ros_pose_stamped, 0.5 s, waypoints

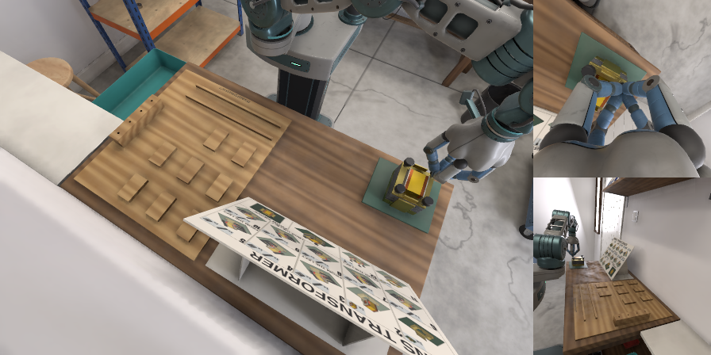R 326 548 99, 0 0 -100, 20 98 0, 3, tips 0 -11 154, 11 0 154, 0 11 154, -11 0 154. Base. Camera 758 335 617, -37 -21 -91, -51 86 1
pose: {position: {x: 0.3260, y: 0.5484, z: 0.0993}, orientation: {x: 0.101, y: 0.995, z: 0.001, w: 0.001}}
gripper: {position: 0.0034}
thumb: {thumb_x: 0.0000, thumb_y: -0.0110, thumb_z: 0.1539}
index: {index_x: 0.0115, index_y: 0.0000, index_z: 0.1544}
middle: {middle_x: 0.0000, middle_y: 0.0114, middle_z: 0.1541}
ring: {ring_x: -0.0109, ring_y: 0.0000, ring_z: 0.1538}
base: {forward: 0.0000, left: 0.0000, turn_left: 0.000}

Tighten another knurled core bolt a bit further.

pose: {position: {x: 0.3253, y: 0.5485, z: 0.0961}, orientation: {x: 0.517, y: 0.856, z: 0.000, w: 0.000}}
gripper: {position: 0.0001}
thumb: {thumb_x: 0.0000, thumb_y: 0.0015, thumb_z: 0.1465}
index: {index_x: -0.0100, index_y: 0.0000, index_z: 0.1399}
middle: {middle_x: 0.0000, middle_y: -0.0101, middle_z: 0.1396}
ring: {ring_x: 0.0096, ring_y: 0.0000, ring_z: 0.1403}
base: {forward: -0.0001, left: 0.0001, turn_left: 0.000}
